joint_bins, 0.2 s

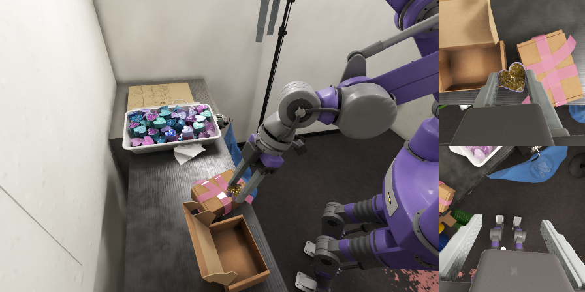R joints -19 41 52 -2 83 19, 550 8 386, 0 0 -100, 0 -100 0, 80. L joints 19 8 121 -10 64 34, 427 381 147, 25 28 -93, 76 -65 0, 36. Torso joints 291. Camera 331 677 566, 33 -66 -68, -86 -50 6

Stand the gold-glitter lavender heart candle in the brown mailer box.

128 129 127 128 128 128 255 145 122 145 136 126 110 83 128
